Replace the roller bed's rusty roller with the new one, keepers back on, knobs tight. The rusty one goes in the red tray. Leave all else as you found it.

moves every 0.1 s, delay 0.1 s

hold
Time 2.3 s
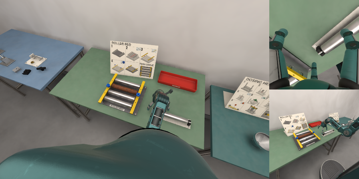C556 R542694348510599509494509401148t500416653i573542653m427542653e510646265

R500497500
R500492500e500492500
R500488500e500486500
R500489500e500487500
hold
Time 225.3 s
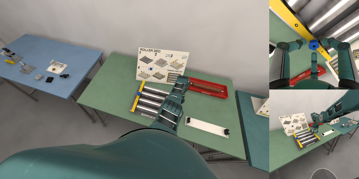C556 R569695351495598521482478596048t500468653i528516652m472516652e536618302

R500500501500441499500
R500500501500441500500
R500500501500442500500
R501500501500441499500
R500501501500441499500
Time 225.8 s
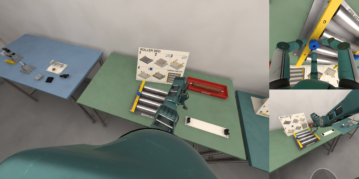C556 R569694352479598505406478526048t500468653i528516652m472516652e532624297

R500501501501441500500
R499502501501441500500
R499502500501445500500
R500501500501466499500
R501500500
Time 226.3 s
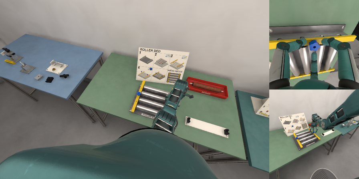C556 R569695352485598485431479431048t500468653i528516652m472516652e531628293

R501500500500498500500
hold
hold
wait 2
R499501499
hold
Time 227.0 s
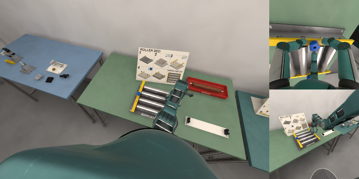C556 R569695352486598485434479428048t500468653i528516652m472516652e531629292

hold
hold
R500500500500501500500t500506500i495497500m505497500
R500500500500502500500t500511500i491495500m510494500
R500500499500507500500t500512500i490494500m510494500
R500500499500514500500
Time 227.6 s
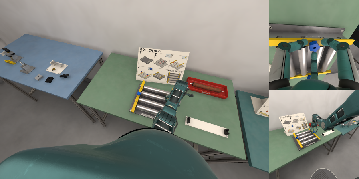C556 R569696352486598485433479429039t500472653i525514652m476514653e531629292

R500500499499532500500t500509496i489494495m511494495
R500500498499549501500t500522488i474485483m527485482
R500500498500557500500t500531480i464479471m536479470
R500499498500558499500t500534477i462478467m538478466
R500499498499558500500i461477466m538478466
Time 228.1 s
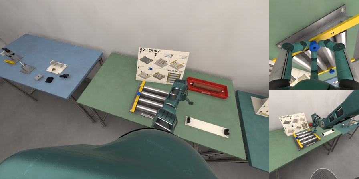C556 R569696351479598497403479487026t500479652i519511652m482510651e531627294

R499499498500558501500
R499498498500559500500t500533479m538478467
R499498499499559500500
R498498499500558501500
R498498500500558501500
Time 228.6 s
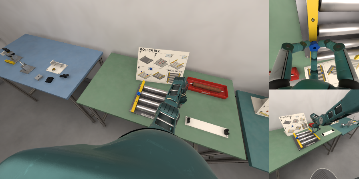C556 R569696351489598517445480581025t500479651i518511651m483510651e534621300

R498498500500558500500
R498498501500558500500
R499498501501558500500
R499498501501558500500
R499498502501558500500t500530482i464479471m535480472
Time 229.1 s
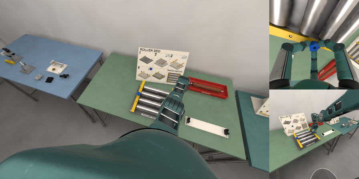C556 R569696351510598518548479586025t500479651i518511651m483510651e538616303

R500498502501558500500t500527485i467481475m531481476
R500498502501558500500t500530482i464479471m535480472
R500498502501557500500t500533479i461477466m538478467
R500499501500547500500i463478467m539477466
R500499499500534500500i465479469m540476464
